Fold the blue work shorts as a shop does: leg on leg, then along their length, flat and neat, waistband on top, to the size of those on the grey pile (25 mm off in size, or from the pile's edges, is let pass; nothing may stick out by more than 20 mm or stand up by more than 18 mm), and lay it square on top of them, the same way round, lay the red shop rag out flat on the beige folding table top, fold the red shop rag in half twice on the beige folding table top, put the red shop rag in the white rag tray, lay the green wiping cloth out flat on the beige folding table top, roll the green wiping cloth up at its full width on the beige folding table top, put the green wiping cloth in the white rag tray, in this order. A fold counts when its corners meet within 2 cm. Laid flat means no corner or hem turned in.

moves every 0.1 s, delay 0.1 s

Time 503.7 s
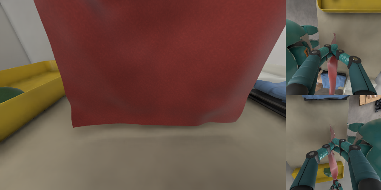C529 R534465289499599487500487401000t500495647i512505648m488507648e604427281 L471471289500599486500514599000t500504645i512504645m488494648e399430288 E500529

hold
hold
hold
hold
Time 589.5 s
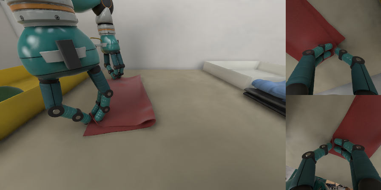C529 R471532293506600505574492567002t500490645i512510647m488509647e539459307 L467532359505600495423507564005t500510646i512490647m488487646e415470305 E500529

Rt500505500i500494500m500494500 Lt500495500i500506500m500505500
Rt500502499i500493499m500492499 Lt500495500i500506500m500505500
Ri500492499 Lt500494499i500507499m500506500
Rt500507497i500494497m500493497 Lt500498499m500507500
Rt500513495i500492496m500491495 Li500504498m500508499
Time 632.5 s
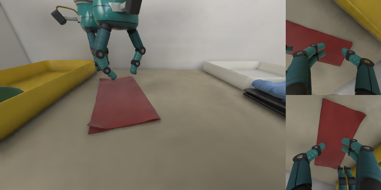C529 R486517315499600500420499441042t500470646i512529647m488529647e560458306 L462518336500600500448500585042t500530645i512471646m488471647e399463296 E500529

R504501507500481500500 L502500493500504500500
R504501506500481500500 L502501493500504500500
R503501507501482500500e502498500 L503501493500504500500
R503501507501482500500 L503501493500504499500
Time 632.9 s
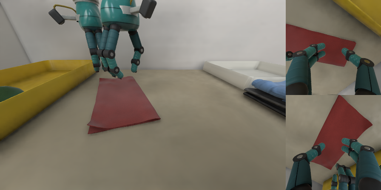C529 R486516320499600500440499420042t500470646i512529647m488529647e560458309 L463516336500600500453500589042t500530645i512471646m488471647e398461298 E500529

R503502507500482500500 L503501493500505499500
R502502507500482500500 L502501492500505500500
R502502507500481500500 L503502492500504500500
R502502507500481500500 L503502492500504500500
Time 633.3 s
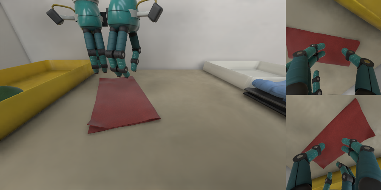C529 R488517323499600500464500407042t500470646i512529647m488529647e561458309 L464517332501600500460500592042t500530645i512471646m488471647e397461298 E500529

R503503506500482500500 L503502491499504500500
R503503506500482500500 L503503491499504500500
R503502507500482500500 L503503491500504500500
R503502506500482500500e501498499 L502503491500504500500
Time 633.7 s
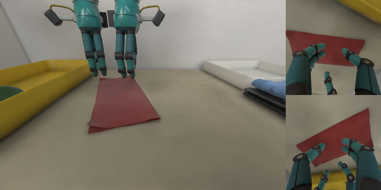C529 R489518326499600499492499400042t500470646i512529647m488529647e562459309 L465518329501600499465501594042t500530645i512471646m488471647e397462298 E500529

R503502505501483500500 L502503492500504500500
R502503505501484500500 L503502493500504500500
R502504504500487500500 L502503494500503500500
R501501504500491500500 L502501495500502500500
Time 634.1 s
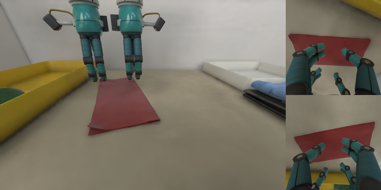C529 R491521326499600500519500402042t500470646i512529647m488529647e563462306 L467521322500600500471501596042t500530645i512471646m488471647e397464294 E500529

hold
R500500501500499500500
R500500500
hold
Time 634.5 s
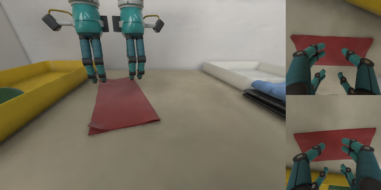C529 R491522327499600499527500404042t500470646i512529647m488529647e563462306 L468522321500600500473501596042t500530645i512471646m488471647e397464294 E500529

R500501500 L500501500
R500504500 L500504500
R499508501500499500500 L500509500
R498513501 L500514500
R498517502 L500517501500499500500
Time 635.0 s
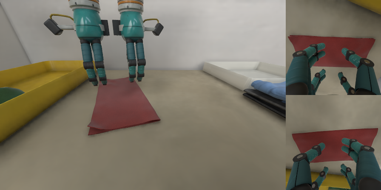C529 R491524328499600500528500404042t500470646i512529647m488529647e563463306 L468524321500600500473501596042t500530645i512471646m488471647e397465294 E500529

R499519502500499500500 L500519501
R500519502 L500518501
R500516501 L500515501
R501512501 L500510501
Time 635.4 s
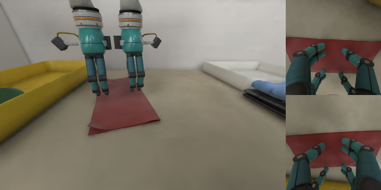C529 R491532328499600499528500404042t500470646i512529647m488529647e562467306 L468532321500600499472501596042t500530645i512471646m488471647e398470294 E500529

R501506501 L500506500500499500500
hold
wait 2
R500501500
R500502500 L500502500
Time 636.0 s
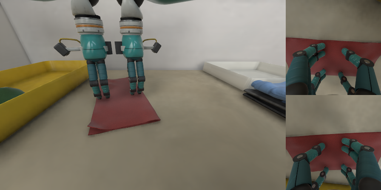C529 R491535329499600500528500404042t500470646i512529647m488529647e562469306 L468534322500600499471501596042t500530645i512471646m488471647e398471294 E500529

R500503500 L500503500
R500503500 L500503500
R500503500 L500503500
R500504500 L500504500
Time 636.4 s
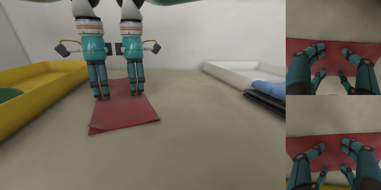C529 R491535329499600499528500404042t500470646i512529646m488529647e562470306 L468535322500600499471501596042t500530645i512471646m488471647e398472294 E500529

hold
Li500499501
Lm500499500
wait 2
Rt500505500i500496501m500496501 Lt500495500i500504500m500504500
hold
Rt500505500m500495500 Lm500505500
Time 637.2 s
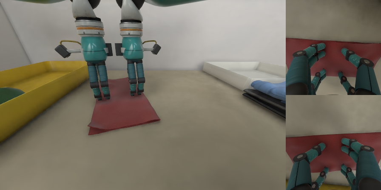C529 R491535329499600499529499404039t500471646i512528646m488528647e562470306 L468535322500600499471501596040t500529645i512472646m488472646e398472294 E500529

R500503501501500500500t500505500i500495500m500495500 L499502501t500495500i500504500m500505500
Rt500505500i500495500m500494500 Lt500495500
Rt500505500i500495500 L499503501t500495500i500504501m500504500
Rt500506500i500495500m500495500 Lt500495500m500505500
